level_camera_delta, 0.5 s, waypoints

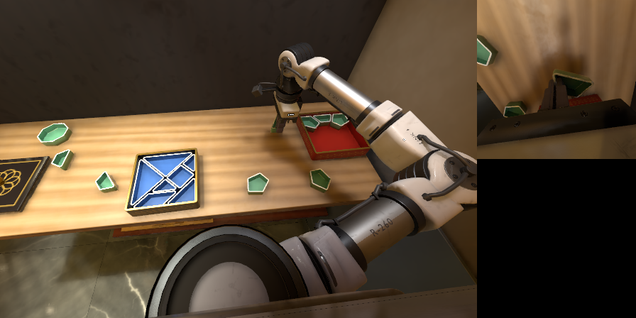R 135 463 463, -1 100 0, -9 0 100, 2. Base. Head -6 54. Camera 549, 0 81 59, 100 0 0

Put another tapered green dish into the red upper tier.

R620502497500451499498
